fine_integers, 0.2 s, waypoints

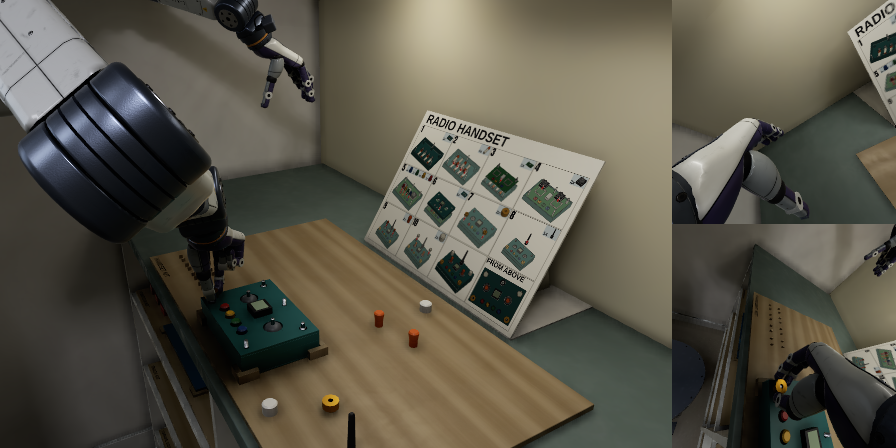R 304 -189 66, 0 0 -100, 55 84 0, 14, tips 13 32 124, 24 61 125, 6 60 125, -10 43 56, -21 42 51. L 664 167 268, 0 0 -100, -100 1 0, 96, tips 15 12 123, 21 -106 124, 4 -106 125, -13 -106 122, -28 -104 102. Base. Camera 21 -934 509, 53 75 -39, 82 -58 0
30380,-18896,6569,8966,30082,-31,1379,1256,3192,12396,2421,6092,12537,588,6049,12502,-986,4289,5561,-2149,4151,5108,66439,16696,26829,-22090,22284,-2,9600,1500,1207,12305,2106,-10566,12423,395,-10619,12530,-1258,-10587,12158,-2816,-10437,10222,0,0,0

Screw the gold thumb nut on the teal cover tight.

30371,-18885,6669,7262,30611,48,2029,1156,2792,12396,2421,6392,12537,588,6549,12502,-1002,4282,5547,-2092,4096,5147,66426,16714,26837,-22092,22286,-9,9600,1503,1197,12309,2112,-10565,12424,396,-10619,12530,-1256,-10591,12154,-2817,-10436,10222,1,13,4
